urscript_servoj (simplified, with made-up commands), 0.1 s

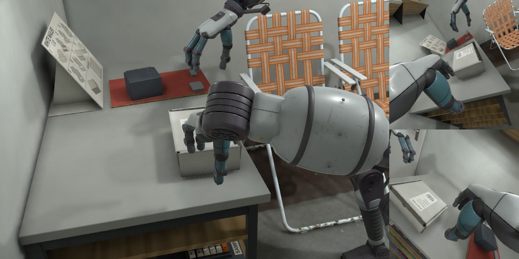R joints 90 61 -73 130 37 -66 60, 660 -165 995, 19 4 -98, 95 24 19, 77, tips 21 9 153, 30 106 155, 6 107 154. L joints 75 45 -40 80 100 -78 -60, 781 257 942, 2 -17 -99, -17 97 -17, 90, tips 22 -3 153, 30 -113 155, 5 -113 154. Torso joints 467. Base. Camera 956 1006 1470, -17 -85 -50, -97 23 -6
right: servoj([1.5672, 1.0658, -1.2815, 2.2655, 0.6461, -1.1511, 1.0505])
right: rq_move(90)
right: set_thumb([0.021, 0.009, 0.153])
right: set_index([0.030, 0.106, 0.155])
right: set_middle([0.006, 0.107, 0.154])
left: servoj([1.3035, 0.7767, -0.7028, 1.3967, 1.7392, -1.3629, -1.0416])
left: rq_move(62)
left: set_thumb([0.022, -0.003, 0.153])
left: set_index([0.030, -0.113, 0.155])
left: set_middle([0.005, -0.113, 0.154])
set_torso([0.467])
set_base([0.000, 0.000, 0.0000])

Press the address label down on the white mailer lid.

right: servoj([1.5651, 1.2080, -1.2759, 2.3296, 0.7534, -1.0275, 0.9414])
right: set_thumb([0.022, 0.009, 0.153])
right: set_index([0.030, 0.106, 0.154])
right: set_middle([0.006, 0.106, 0.154])
left: servoj([1.3042, 0.7759, -0.7035, 1.3941, 1.7386, -1.3638, -1.0430])
left: rq_move(63)
left: set_thumb([0.021, -0.003, 0.153])
set_base([0.000, 0.000, -0.0004])
